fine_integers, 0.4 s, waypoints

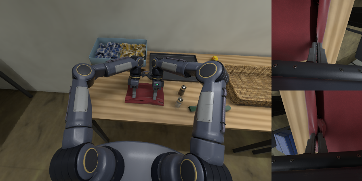R 471 -81 36, -56 1 -83, 83 0 -56, 6. L 471 54 35, -56 2 -83, -83 -1 56, 2. Base. Head 5 55. Camera 47 6 712, 57 5 -82, 9 -100 0
47127,-8062,3595,-18837,-18793,5618,625,47137,5429,3479,18874,-18873,-5987,166,0,0,0,859,9595

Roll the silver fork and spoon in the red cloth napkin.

47678,-8133,3401,-18707,-18648,5760,557,47634,5405,3350,18789,-18790,-6045,0,1,14,0,869,9595
